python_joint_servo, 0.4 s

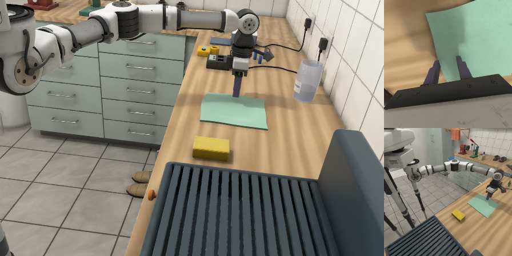R joints -27 94 92 62 85 91 12, 891 -45 895, 0 0 -100, -73 -69 0, 40. Torso joints 605. Camera 102 -737 1361, 57 64 -51, 78 -63 7
arm.servo_j([-0.473, 1.646, 1.598, 1.080, 1.489, 1.581, 0.209])
arm.gripper.move(0.040)
torso.move(0.605)

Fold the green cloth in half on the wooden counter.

arm.servo_j([-0.471, 1.643, 1.600, 1.078, 1.490, 1.577, 0.209])
